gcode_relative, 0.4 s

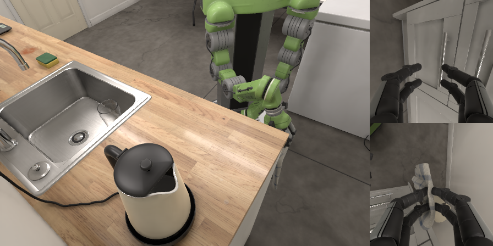R 604 -67 740, 31 30 -90, 64 64 43, 0, tips 19 -9 144, 18 6 143, -18 9 144, -18 -8 144. L 447 -223 430, 61 -55 -57, 43 -38 82, 39, tips 18 28 147, 18 -28 147, -18 -28 147, -18 28 147. Camera 1114 -477 1511, -67 4 -74, 15 98 -9

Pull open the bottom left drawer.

T1 G91 G1 X0.2 Y-0.2 Z-0.2
T2 G91 G1 X46.7 Y-44.7 Z-6.9 A-0.1 B0.0 C-2.8 S39.5
